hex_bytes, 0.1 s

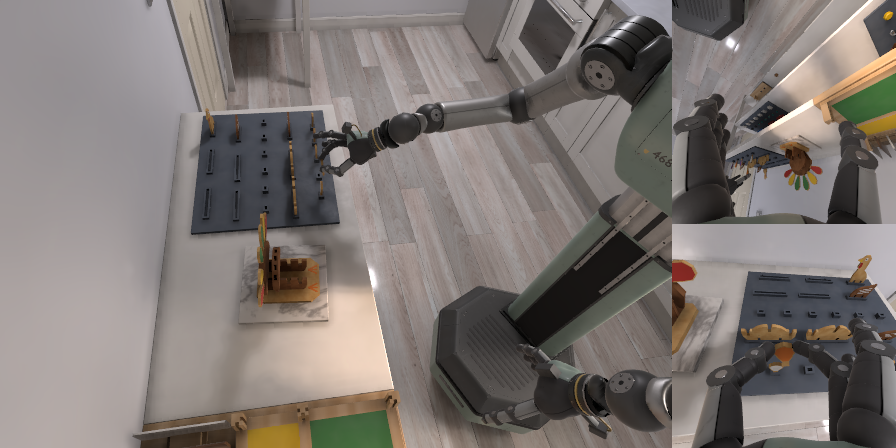R 1 802 783, -84 54 -1, -11 -16 98, 19, tips 0 -19 145, 23 78 145, 0 17 146, -23 78 145. L 357 770 193, -31 91 29, -69 0 -72, 126, tips 0 76 145, 23 -74 147, 0 -74 147, -23 -74 147. Base. Camera 954, 3 81 58, 100 -4 0

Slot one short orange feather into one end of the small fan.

84F7288097BC80479CF71800800800800800800800800800800800800800800800800800800000800800800800800800800800800800800800800800800
